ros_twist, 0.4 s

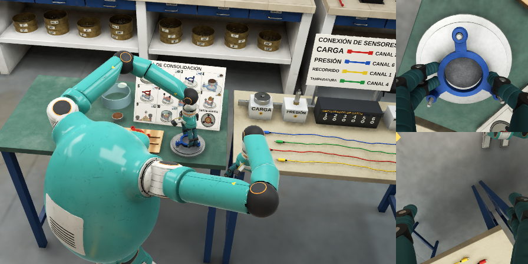R 297 -383 162, 0 0 -100, 0 100 0, 126, tips 0 -75 146, 12 74 147, -12 74 147. L 465 -4 47, -1 -1 -100, 52 85 -2, 65, tips 0 43 145, 12 -39 147, -12 -38 146. Base. Camera -615 -771 1260, 62 42 -66, 58 -81 4

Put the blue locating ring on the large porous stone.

right_twist: {linear: {x: 0.000, y: 0.000, z: 0.000}, angular: {x: 0.00, y: 0.00, z: 0.00}}
right_gripper: {position: 0.126}
right_thumb: {thumb_x: 0.000, thumb_y: 0.000, thumb_z: 0.000}
right_index: {index_x: 0.000, index_y: 0.000, index_z: 0.000}
right_middle: {middle_x: 0.000, middle_y: 0.000, middle_z: 0.000}
left_twist: {linear: {x: 0.000, y: 0.000, z: -0.020}, angular: {x: 0.00, y: 0.00, z: 0.00}}
left_gripper: {position: 0.050}
left_thumb: {thumb_x: 0.000, thumb_y: 0.000, thumb_z: 0.000}
left_index: {index_x: 0.000, index_y: 0.000, index_z: 0.000}
left_middle: {middle_x: 0.000, middle_y: 0.000, middle_z: 0.000}
cmd_vel: {linear: {x: 0.000, y: 0.000}, angular: {z: 0.000}}
